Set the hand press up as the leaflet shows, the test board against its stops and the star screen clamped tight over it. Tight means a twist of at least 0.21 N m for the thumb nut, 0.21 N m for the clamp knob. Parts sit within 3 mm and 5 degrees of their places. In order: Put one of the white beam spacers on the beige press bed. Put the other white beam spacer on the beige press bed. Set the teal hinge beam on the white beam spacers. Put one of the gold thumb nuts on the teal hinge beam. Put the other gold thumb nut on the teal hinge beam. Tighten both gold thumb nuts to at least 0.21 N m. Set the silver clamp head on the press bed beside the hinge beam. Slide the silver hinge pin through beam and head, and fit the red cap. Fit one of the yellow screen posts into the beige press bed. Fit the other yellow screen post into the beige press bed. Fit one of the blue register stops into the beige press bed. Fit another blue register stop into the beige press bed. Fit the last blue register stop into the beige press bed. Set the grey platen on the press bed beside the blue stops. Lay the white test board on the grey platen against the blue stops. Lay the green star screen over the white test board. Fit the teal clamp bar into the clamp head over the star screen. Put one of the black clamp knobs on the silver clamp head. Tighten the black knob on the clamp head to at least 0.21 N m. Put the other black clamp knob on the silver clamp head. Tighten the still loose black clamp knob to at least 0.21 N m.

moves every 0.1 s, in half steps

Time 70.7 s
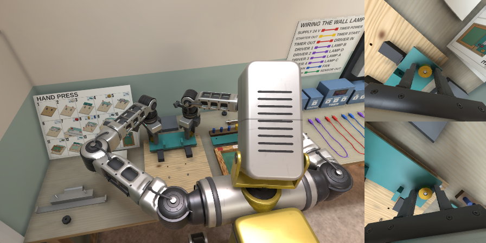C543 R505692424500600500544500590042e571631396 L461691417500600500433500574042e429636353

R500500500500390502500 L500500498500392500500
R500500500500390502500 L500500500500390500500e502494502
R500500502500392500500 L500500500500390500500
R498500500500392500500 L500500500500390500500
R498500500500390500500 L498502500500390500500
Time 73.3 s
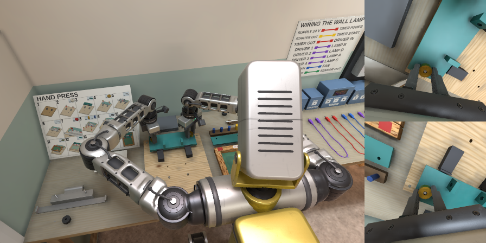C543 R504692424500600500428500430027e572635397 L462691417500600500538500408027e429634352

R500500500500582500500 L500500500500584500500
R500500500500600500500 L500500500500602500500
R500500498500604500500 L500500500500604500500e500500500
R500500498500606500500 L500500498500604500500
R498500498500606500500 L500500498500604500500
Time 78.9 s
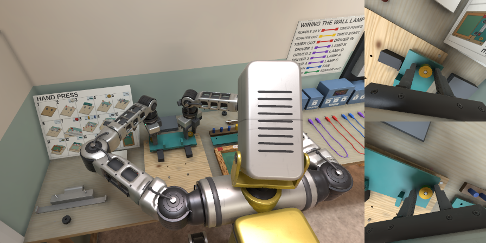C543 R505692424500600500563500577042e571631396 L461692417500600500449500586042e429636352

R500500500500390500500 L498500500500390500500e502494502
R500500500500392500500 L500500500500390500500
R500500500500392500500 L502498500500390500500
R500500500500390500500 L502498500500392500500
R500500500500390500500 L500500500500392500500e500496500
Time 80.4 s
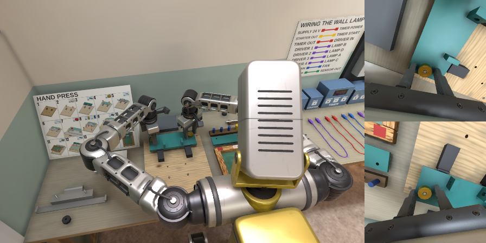C543 R505692424500600500428500431042e572635397 L462692417500600500540500408042e429634352

hold
hold
R500500500500500500474 L500500500500500500474
hold
hold
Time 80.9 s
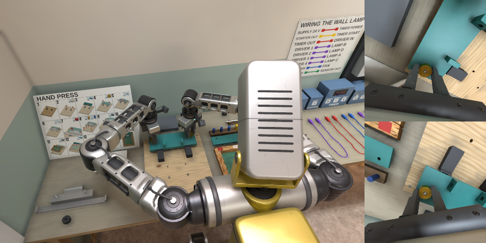C543 R505692424500600500431500428027e572635397 L462692417500600500544500410027e429634352

hold
R498500498500524500500 L502500500500524500500
R498500498500564500500 L502500500500566500500
R498500498500594500500 L500500500500594500500e500500500
R498500498500604500500 L500500498500604500500
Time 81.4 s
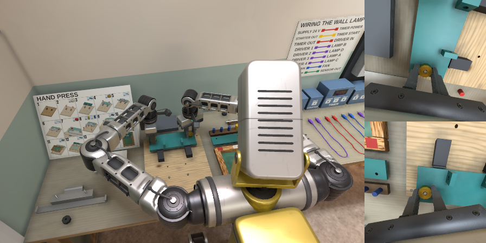C543 R505692424500600500408500461027e572635397 L462692417500600500504500400027e429635353

R498500498500606500500 L500500498500604500500
R498500498500606500500 L500500498500604500500e500500500
R498500498500606500500 L502500498500604500500
R498500498500606500500 L502500498500604500500
R498498498500606500500 L500500498500606500500
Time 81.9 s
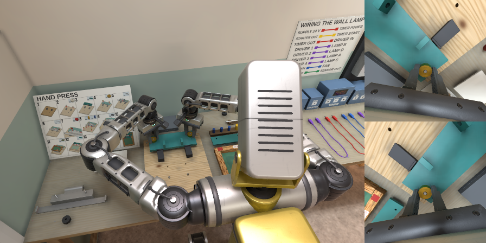C543 R505692424500600500416500555027e572634397 L462692417500600500420500441027e429635353

R498498498500606500500e500488498 L500500498500606500500e502498500
R498498498500606500500 L500500498500604500500
R498498498500604500500 L500500498500604500500
R498498498500604500500 L500500498500604500500
R496498498500604500500 L500500498500604500500e500498500
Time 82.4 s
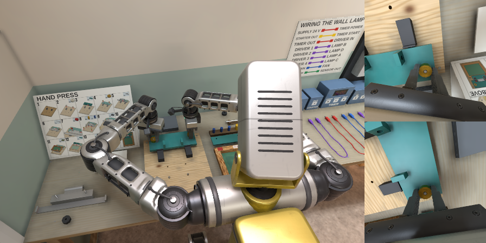C543 R506692424500600500499500600027e572632397 L462692417500600500406500534027e429636353

R496498498500604500500 L500500498500604500500
R496498498500606500500 L500500498500604500500
R496498498502606500500 L500500498500604500500
R498498498502604500500 L500500498500604500500e500498500
R498498500500604500500 L500500498500604500500
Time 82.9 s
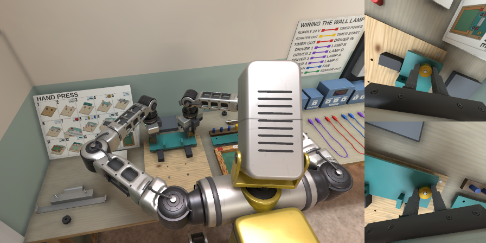C543 R505692424500600500583500556027e572631396 L461692417500600500476500597027e429636352

R498498500500604500500 L498500498500604500500
R498498500500604500500 L498500500500604500500
R498498500500604500500 L498500500500604500500e500500500
R498498500500604500500 L498498500500604500500
R500498500500606500500 L498498498500604500500
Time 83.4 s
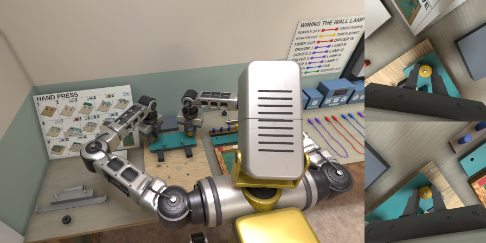C543 R505692423500600500593500463027e571629396 L462692417500600500567500574027e429637352

R500498500500606500500 L498498500500604500500e498498496
R500498500500604500500 L500498500500604500500
R500498500500604500500e496482494 L500498500500604500500
R500498498500604500500 L500498500500604500500
R500498498500580500500 L500498500500582500500
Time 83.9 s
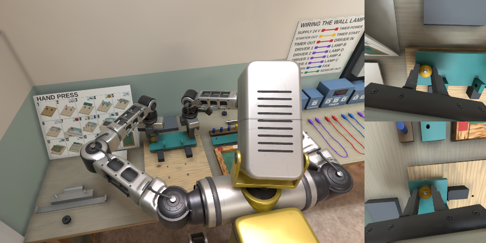C543 R505692424500600500520500402027e570626395 L462692417500600499599500485027e429637352

R500498498500540500500 L500498500500540500500
hold
hold
R500496498500498500515 L500498500500500500515
hold
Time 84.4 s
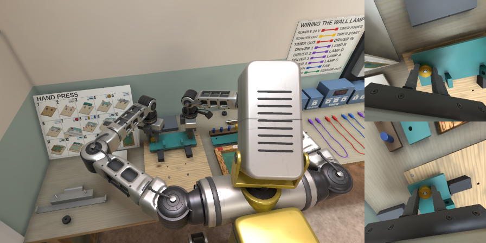C543 R505692424500600500502500400029e570625395 L462692417500600499595500468032e429638353

hold
hold
R500502502500498498500 L500502500500498500500
R500502500500484498500 L500502500500484500500
R500504500500466500500 L500502500500464500500
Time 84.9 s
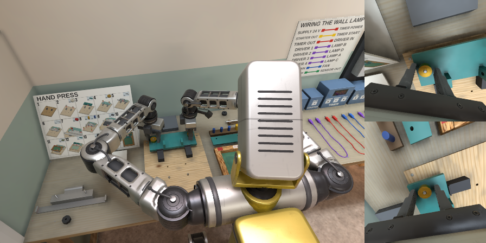C543 R504692423501600500508500400042e569625395 L462692417500600500596500473042e429638353

R502502502500434502500 L500500500500434500500e500496500
R500500500500406500500 L500500500500406500500
R498500498500394500500 L500500500500394500500
R498502500500390500500 L500502500500392500500e502494502
R502502502500390500500 L500500500500390500500
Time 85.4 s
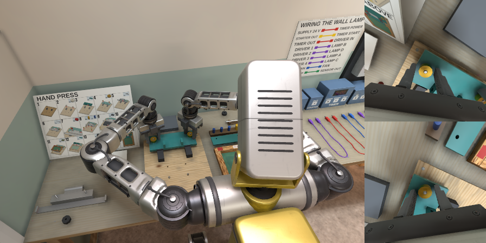C543 R505692423500600500579500439042e571628396 L461692417500600500585500553042e429637352

R502500500500390500500 L500498500500390500500
R500500500500390500500 L500500498500390500500
R500500500500392500500 L500500500500390500500e502494502
R500500500500392500500 L500500500500392500500
R500500500500390500500 L500498500500392500500
